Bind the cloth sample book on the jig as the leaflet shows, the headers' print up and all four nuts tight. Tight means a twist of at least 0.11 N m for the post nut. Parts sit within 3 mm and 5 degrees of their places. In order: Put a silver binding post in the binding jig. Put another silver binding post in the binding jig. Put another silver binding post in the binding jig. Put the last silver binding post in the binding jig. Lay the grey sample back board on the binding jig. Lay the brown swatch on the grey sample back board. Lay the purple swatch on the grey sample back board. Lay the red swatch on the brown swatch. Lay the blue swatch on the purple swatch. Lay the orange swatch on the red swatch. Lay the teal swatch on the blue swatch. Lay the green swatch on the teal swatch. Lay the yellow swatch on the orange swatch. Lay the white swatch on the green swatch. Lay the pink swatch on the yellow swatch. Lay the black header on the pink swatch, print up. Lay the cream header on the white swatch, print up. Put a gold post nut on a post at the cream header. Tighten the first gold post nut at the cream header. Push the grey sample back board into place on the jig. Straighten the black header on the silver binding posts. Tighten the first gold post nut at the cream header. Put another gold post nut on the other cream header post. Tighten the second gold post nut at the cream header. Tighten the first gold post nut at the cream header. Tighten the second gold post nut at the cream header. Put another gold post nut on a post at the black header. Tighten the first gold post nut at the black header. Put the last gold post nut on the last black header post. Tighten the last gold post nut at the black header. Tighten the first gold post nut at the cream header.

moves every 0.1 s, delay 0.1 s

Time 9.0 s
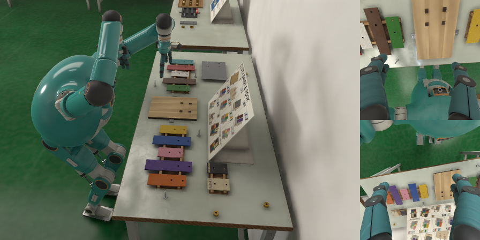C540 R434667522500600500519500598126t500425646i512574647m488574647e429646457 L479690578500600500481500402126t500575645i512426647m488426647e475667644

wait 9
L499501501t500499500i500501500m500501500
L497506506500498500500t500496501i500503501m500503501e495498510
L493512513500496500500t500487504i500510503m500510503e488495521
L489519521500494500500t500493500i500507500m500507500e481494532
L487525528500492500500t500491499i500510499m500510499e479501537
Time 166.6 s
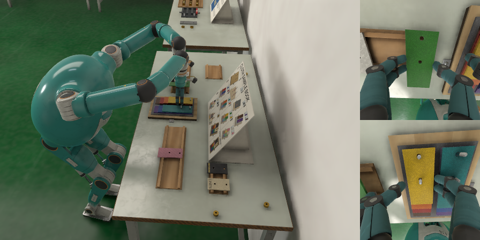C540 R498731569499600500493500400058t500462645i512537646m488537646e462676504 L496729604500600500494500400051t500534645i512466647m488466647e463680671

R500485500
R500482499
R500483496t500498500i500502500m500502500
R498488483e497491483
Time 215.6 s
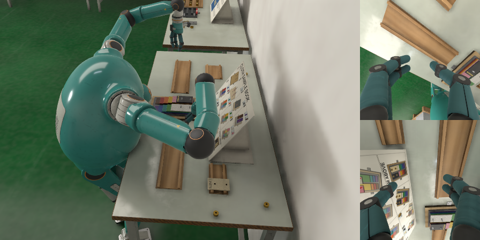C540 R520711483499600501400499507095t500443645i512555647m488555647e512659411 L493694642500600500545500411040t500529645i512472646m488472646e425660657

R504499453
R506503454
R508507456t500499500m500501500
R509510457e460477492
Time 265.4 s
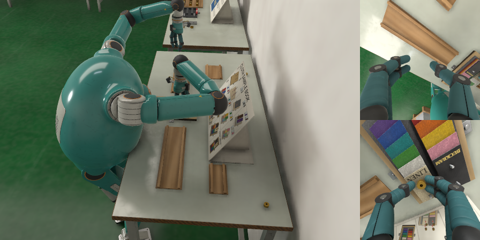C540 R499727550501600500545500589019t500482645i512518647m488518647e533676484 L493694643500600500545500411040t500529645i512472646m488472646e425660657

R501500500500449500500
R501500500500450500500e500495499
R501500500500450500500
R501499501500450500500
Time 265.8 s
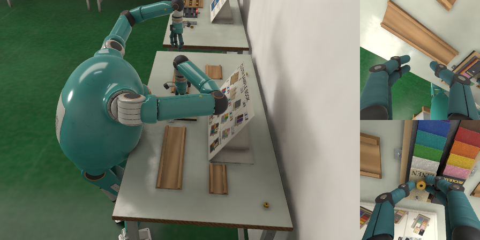C540 R499727550501600501470499595020t500481646i512518647m488518647e533675483 L493694643500600500545500411040t500529645i512472646m488472646e425660657

R502500501500450500500
R502500501500449500500
R501500500500449500500
R500500501500449500500
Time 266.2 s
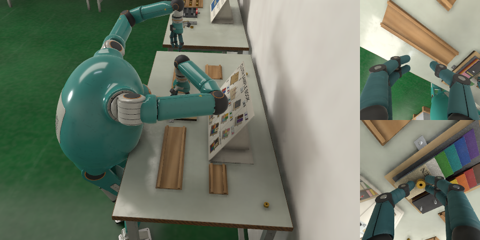C540 R500727550500600501412499548020t500481646i512518647m488518647e533675483 L493694643500600500545500411040t500529645i512472646m488472646e425660657

R501500501500450500500
R501500501500450500500
R500500501500450499500
R500500502500450499500e500496502
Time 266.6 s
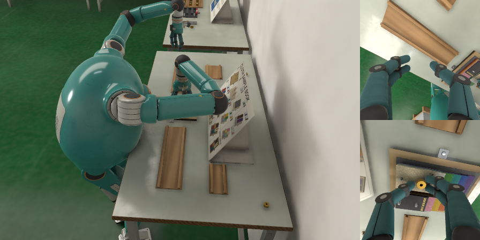C540 R500727551499600501404499474020t500481646i512518647m488518647e533675483 L493694643500600500545500411040t500529645i512472646m488472646e425660657

R500500502500450500500e500495502
R500500501500449500500
R499500500500449500500
R499500500500449500500
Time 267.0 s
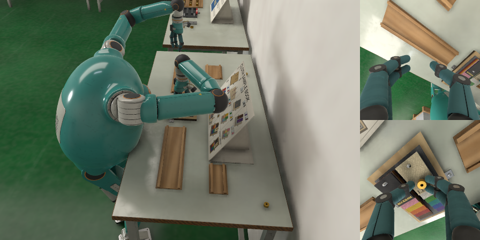C540 R500727551499600500449500414020t500481646i512518647m488518647e533674484 L493694643500600500545500411040t500529645i512472646m488472646e425660657

R499500500500450500500
R499500500500456500500
R499500500500466500500
R499500500500478500500
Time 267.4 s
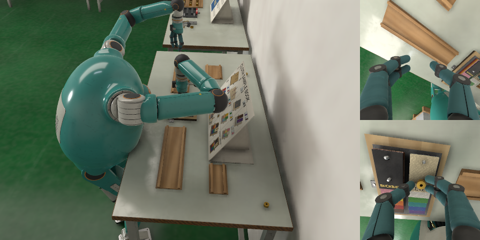C540 R499727551499600499516500401020t500481646i512518647m488518647e533674485 L493694643500600500545500411040t500529645i512472646m488472646e425660657

hold
R500500500500498500500
hold
Rt500506500i500495500m500495500
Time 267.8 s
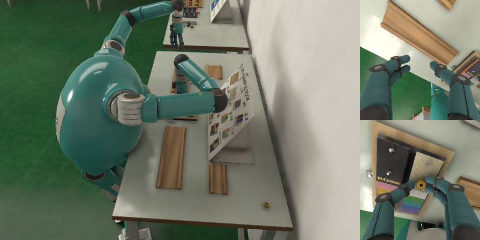C540 R499727551500600499530500405020t500481646i512518647m488518647e533674485 L493694643500600500545500411040t500529645i512472646m488472646e425660657

hold
Ri500495500m500495500
Rt500503499i500499499m500498499
Rt500506497i500496498m500495498
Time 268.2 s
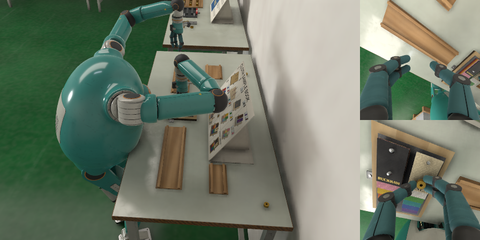C540 R499727551500600499530500404013t500485646i512514647m488515647e533674485 L493694643500600500545500411040t500529645i512472646m488472646e425660657

Rt500510495i500494497m500492496
R500500500500506500500
R500500500500516500500m500492497
R501500500500528500500t500506498i500496499m500493498
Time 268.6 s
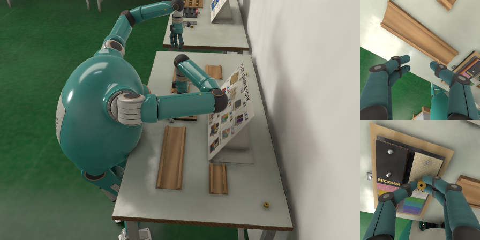C540 R499727551499600499523499403010t500487645i512513646m488515646e533674485 L493694643500600500545500411040t500529645i512472646m488472646e425660657

R501499500500541500500e500498498
R501499500500548500500e500497498
R501500499500550500500t500507497m500493498e501499498
R501500499500551500500t500508497i500496499m500492498
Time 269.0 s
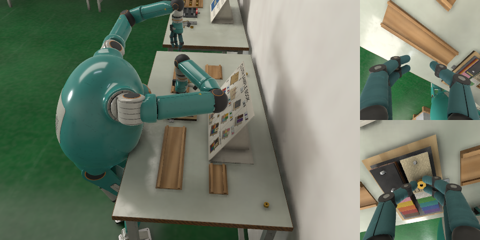C540 R500727551499600500462500408009t500487645i512513646m488514646e532673484 L493694643500600500545500411040t500529645i512472646m488472646e425660657

R500500499500551500500t500509496i500495498m500492497
R500500499500550500500i500494498m500491497
R500500499500550500500
R500500499500551500500
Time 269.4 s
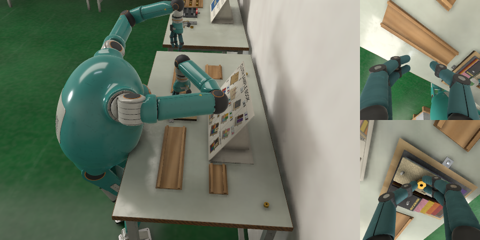C540 R500727551499600500408500460009t500487645i512512646m488514646e533674484 L493694643500600500545500411040t500529645i512472646m488472646e425660657

R499501499500551500500
R499501499500550500500
R499500499500550500500e500498500
R499500499500551500500
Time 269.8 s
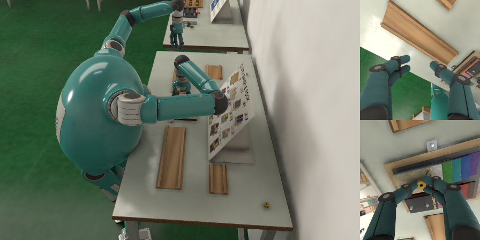C540 R500727550500600501406500535009t500487645i512512646m488513646e533675483 L493694643500600500545500411040t500529645i512472646m488472646e425660657

R499500499500551500500
R498500499500550500500
R498500500500550500500
R499500501500550500500
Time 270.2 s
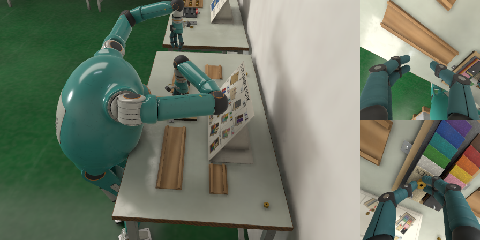C540 R499727550501600501457500590009t500487645i512512646m488513646e533675483 L493694643500600500545500411040t500529645i512472646m488472646e425660657

R499500501500551500500
R498500501500551500500
R498500501500551500500e499499501
R499500501500550500500e499498501
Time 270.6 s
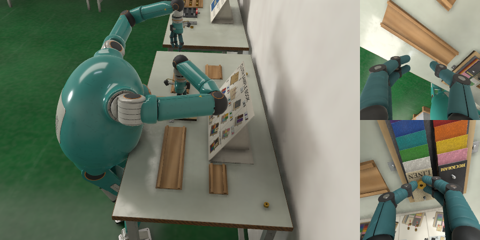C540 R499727550501600500532500595009t500487645i512512646m488513646e532676484 L493694642500600500545500411040t500529645i512472646m488472646e425660657

R499500501500550500500e500500502
R499500501500550500500
R499500502500551500500
R500500502500551500500
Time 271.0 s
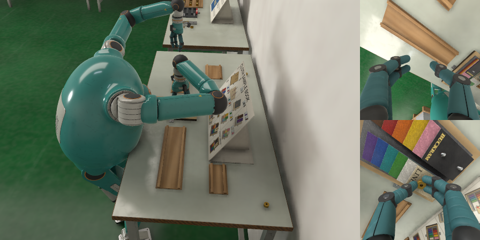C540 R498727550501600499589500546009t500487645i512512646m488513646e532676485 L493694643500600500545500411040t500529645i512472646m488472646e425661657

R500500501501551500500
R500500501501550500500
R500500501500550500500
R500501501500545500500
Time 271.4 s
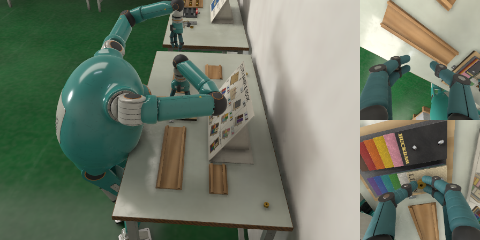C540 R498727551500600499596500471009t500487645i512512646m488513646e532678485 L493694642500600500545500411040t500529645i512472646m488472646e425660657

R500501501500534500500
R500500500500522500500e500498500
hold
hold
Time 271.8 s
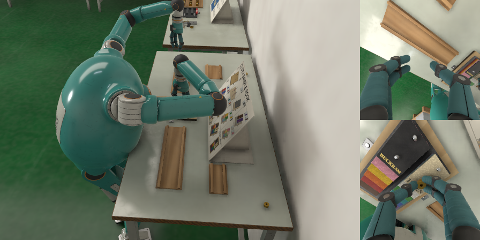C540 R498727551500600499574499432009t500487645i512512646m488513646e532678486 L493694643500600500545500411040t500529645i512472646m488472646e425660657

hold
hold
Rt500507497i500497499m500492497
Rt500505498i500498499m500493497
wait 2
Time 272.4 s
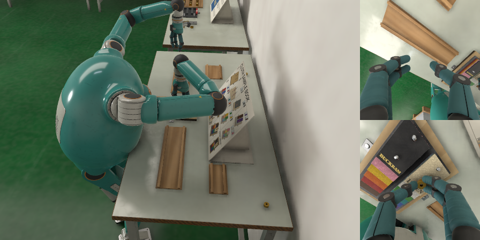C540 R498727551500600499574499432009t500487645i512513646m488514646e532678485 L493694643500600500545500411040t500529645i512472646m488472646e425660657

Rt500503499i500499500m500497499
Rt500501500i500500501m500500501
Rt500499500i500501500m500501500
Rt500497500i500503500m500502500
R500501500t500496499i500503499m500503499
Rt500497500
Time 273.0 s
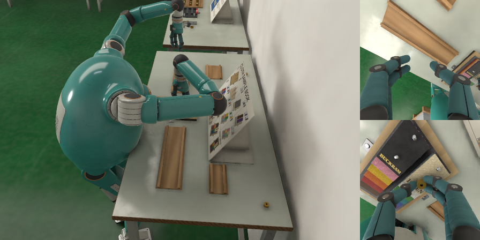C540 R498727551500600499574499432014t500485645i512515646m488516647e532678485 L493694643500600500545500411040t500529645i512472646m488472646e425660657

Rm500502500
Ri500501500
R500500500500495500500t500499500
R500500500500485500500t500499500i500501501
R500500500500471500500t500498500
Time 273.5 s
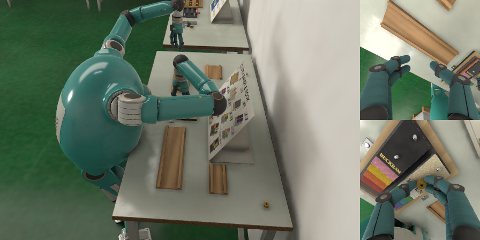C540 R498727551500600499576500435018t500482645i512517646m488518646e532678485 L493694643500600500545500411040t500529645i512472646m488472646e425660657

R500500499500459500500i500501501
R500500499500452500500
R500500499500450500500
R500500499500450500500
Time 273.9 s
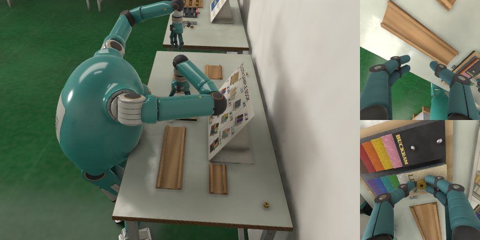C540 R498727551500600499599499486020t500480645i512518647m488518646e532678485 L493694643500600500545500411040t500529645i512472646m488472646e425660657

R500500499500450500500
R500500498500450500500
R500501498500449500500e501495498
R500501499500449500500
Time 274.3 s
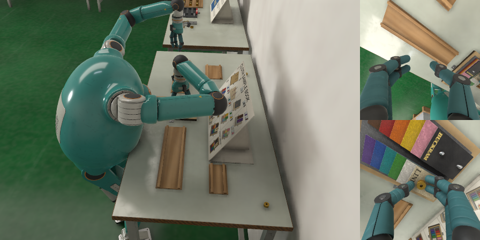C540 R498727550501600500581499558021t500480645i512518647m488518646e532677485 L493694643500600500545500411040t500529645i512472646m488472646e425660657

R501500499500450500500
R501501500500450500500
R501501500500449500500
R501501500499450500500
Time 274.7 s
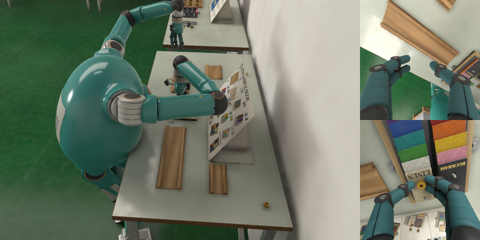C540 R499727550501600501517499598021t500480645i512518647m488518646e533676484 L493694643500600500545500411040t500529645i512472646m488472646e425660657

R502501500499450500500
R501501500500449500500
R501501499500449500500
R501500499500449500500i500501500
